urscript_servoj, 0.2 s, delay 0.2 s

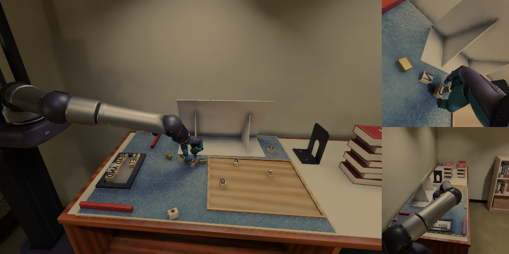R joints 29 86 65 47 -37 49 -76, 761 15 44, 20 -7 -98, 33 94 0, 27, tips 15 18 125, 15 76 126, 6 43 74, -10 40 66, -21 39 60. Torso joints 721. Base. Camera 825 -684 544, -9 89 -44, 100 10 -1
servoj([0.5001, 1.5018, 1.1430, 0.8134, -0.6490, 0.8561, -1.3327])
rq_move(184)
set_thumb([0.015, 0.018, 0.125])
set_index([0.015, 0.076, 0.126])
set_middle([0.006, 0.043, 0.074])
set_ring([-0.010, 0.040, 0.066])
set_little([-0.021, 0.039, 0.060])
set_torso([0.721])
set_base([0.000, 0.000, 0.0000])

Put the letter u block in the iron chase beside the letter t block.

servoj([0.4994, 1.5183, 1.1371, 0.8112, -0.6502, 0.8396, -1.3398])
rq_move(188)
set_thumb([0.015, 0.021, 0.125])
set_index([0.015, 0.073, 0.126])
